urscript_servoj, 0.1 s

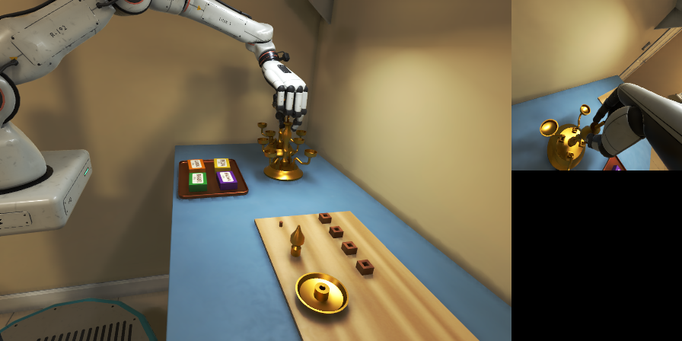R joints -24 48 58 -70 95 72, 771 151 175, 1 -6 -100, 38 -92 5, 14, tips 21 41 176, 22 90 178, 9 63 104, -14 57 92, -31 57 82. Torso joints 505. Base. Camera 393 -678 392, 29 87 -39, 95 -30 5
servoj([-0.4128, 0.8390, 1.0044, -1.2153, 1.6620, 1.2575])
rq_move(228)
set_thumb([0.021, 0.041, 0.176])
set_index([0.022, 0.090, 0.178])
set_middle([0.009, 0.063, 0.104])
set_ring([-0.014, 0.057, 0.092])
set_little([-0.031, 0.057, 0.082])
set_torso([0.505])
set_base([0.000, 0.000, 0.0000])

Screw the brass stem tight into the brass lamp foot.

rq_move(216)
set_thumb([0.021, 0.037, 0.176])
set_index([0.021, 0.095, 0.178])
set_middle([0.009, 0.062, 0.105])
set_ring([-0.014, 0.057, 0.093])
set_little([-0.031, 0.057, 0.083])
set_base([0.000, 0.000, -0.0001])
